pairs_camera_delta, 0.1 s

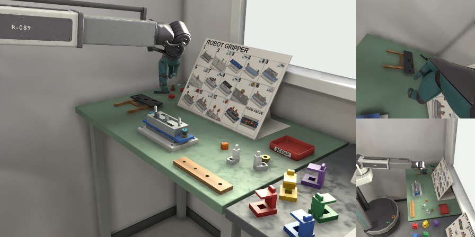R -59 -124 1369, -13 94 31, -17 -33 93, 11, tips 15 27 122, 15 68 123, 6 37 87, -8 31 78, -18 32 70. Base. Camera 529, 0 -93 -38

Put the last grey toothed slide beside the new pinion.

position x=+1 y=-12 z=+37 rotation rx=+0.5 ry=+12.3 rz=+8.2 grip=+1 thumb thumb_x=+0 thumb_y=+0 thumb_z=+0 index index_x=+0 index_y=+0 index_z=+0 middle middle_x=+0 middle_y=+0 middle_z=+0 ring ring_x=+0 ring_y=+0 ring_z=+0 little little_x=+0 little_y=+0 little_z=+0 | base forward=+0 left=+0 turn_left=+0.0
